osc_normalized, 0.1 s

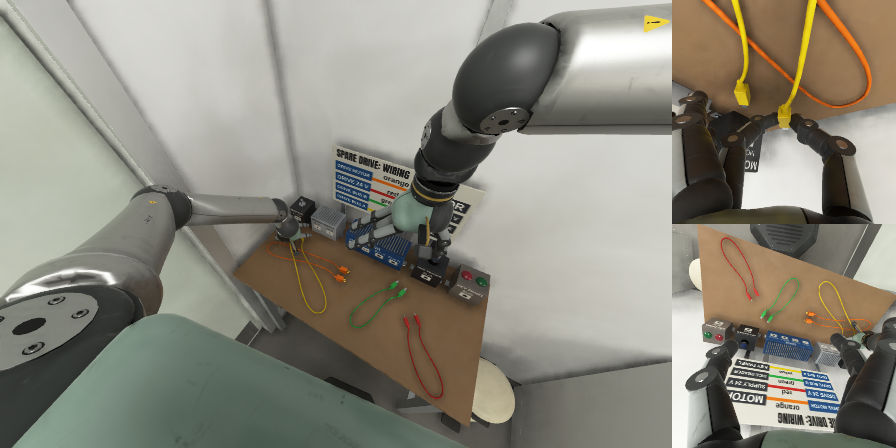R 411 -7 448, 2 4 -100, -19 98 3, 109, tips 0 -65 145, 23 103 129, 0 62 147, -23 103 129. L 607 424 47, 39 33 -86, -66 75 0, 7, tips 0 14 144, 23 -88 140, 0 -11 146, -23 -89 140. Base. Camera 129 30 814, 61 23 -76, 35 -94 0

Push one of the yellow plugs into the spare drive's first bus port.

[0.003, -0.002, -0.086, 0.038, -0.014, 0.133, -0.48, 0.000, 0.007, -0.006, 0.000, 0.000, 0.000, 0.000, -0.020, -0.006, 0.000, 0.000, 0.000, -0.075, -0.066, 0.053, 0.011, 0.002, -0.014, 1.00, 0.000, 0.000, 0.000, 0.000, 0.018, 0.011, 0.000, 0.000, 0.000, 0.000, 0.011, 0.008, 0.000, 0.000, 0.000]
